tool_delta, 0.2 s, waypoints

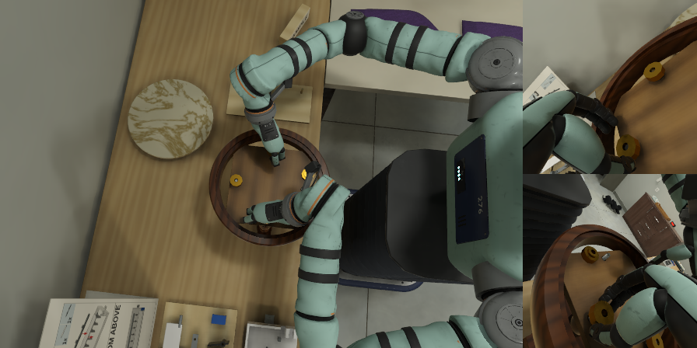R 40 843 275, 0 100 0, 34 0 -94, 22, tips 11 22 104, 20 57 106, 5 56 105. L 24 830 120, 0 100 0, 99 0 14, 39, tips 12 -13 104, 20 -65 105, 5 -65 105. Base. Camera 1841, 2 97 25, 100 -2 0

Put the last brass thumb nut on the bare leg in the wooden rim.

R500500505500500500484t501509498i499494499m500496499 L500500513500500500501t500500500i500500500m500501500 B500500500
